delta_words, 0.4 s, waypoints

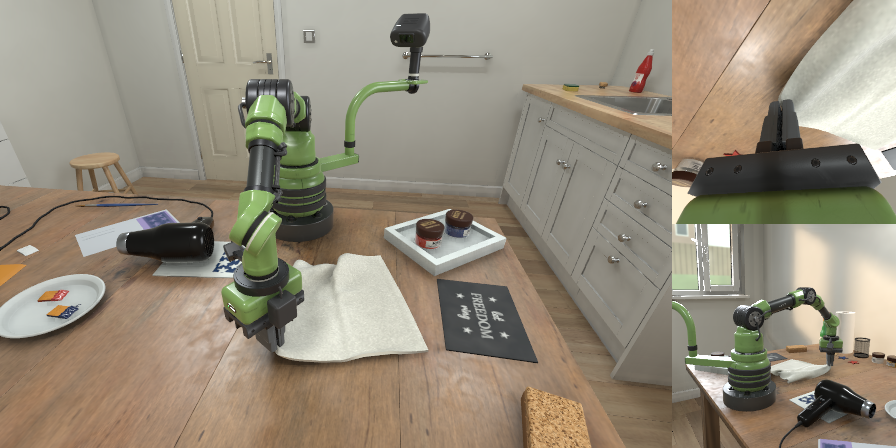R -95 377 347, 0 100 0, 67 0 74, 3. Camera 424, 0 48 88, 100 0 0

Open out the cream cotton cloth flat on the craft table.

R left 14 down 23 near 27 ccw 7 open 17
